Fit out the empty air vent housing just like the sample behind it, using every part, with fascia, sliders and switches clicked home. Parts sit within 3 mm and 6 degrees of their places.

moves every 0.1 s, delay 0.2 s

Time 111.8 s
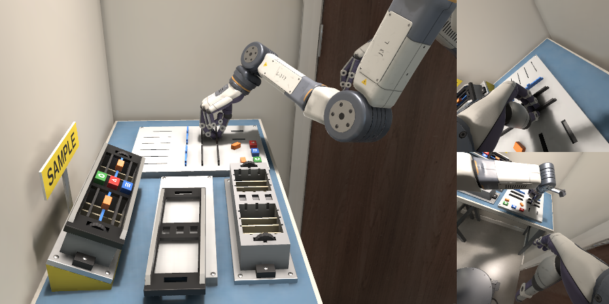C526 R591584516510598482403513521096t515488623i521606624m504606625r487607622l472604602e681576528 L495615512500600500600500505000t515460624i524445625m506446625r490460560l479460554e563576442

L500475500
L500474499m500507497r499499499l500499499
L501474498
L502476493
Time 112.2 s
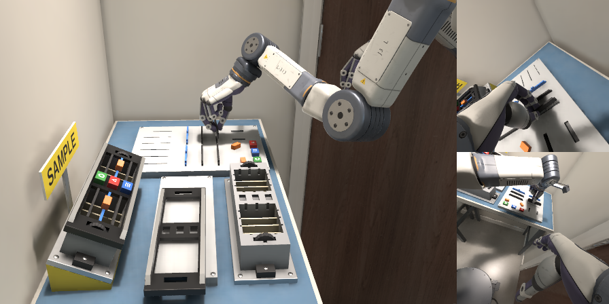C526 R591584516510598482403513521096t515488623i521606624m504606625r487607622l472604602e681576528 L495608512500600500600500505000t515460624i524445625m506447625r490460558l479460552e562576443

L503478488r500499499
L504485483
L505491480
L504497484
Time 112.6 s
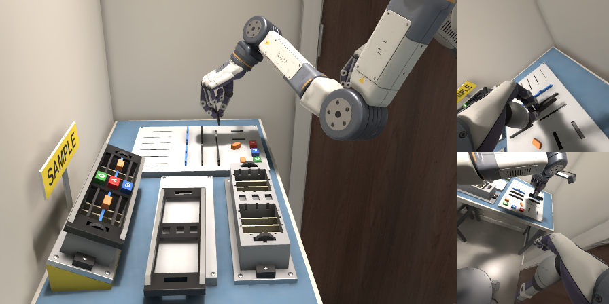C526 R591584516510598482403513521096t515488623i521606624m504606625r487607622l472604602e681576528 L495598510500600500600500505000t515460624i524445625m506447625r490459557l478459551e561575442

L502499491m499507496r500499499
hold
hold
hold
